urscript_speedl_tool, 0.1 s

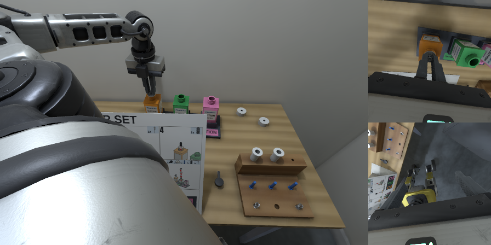R 291 131 -64, 0 100 0, 62 0 -78, 110. L -120 373 484, 0 100 0, 98 0 -19, 11. Base. Head 52 49. Camera 534, 0 75 66, 100 0 0

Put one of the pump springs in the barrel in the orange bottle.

speedl(in_tool([0.000, 0.000, 0.000, 0.00, 0.00, 0.00]), a=5) # right
rq_move(0) # right
speedl(in_tool([0.005, -0.001, 0.014, 0.00, 0.00, 0.00]), a=5) # left
rq_move(255) # left
set_base([0.000, 0.000, 0.00])
set_head([0.00, 0.00])
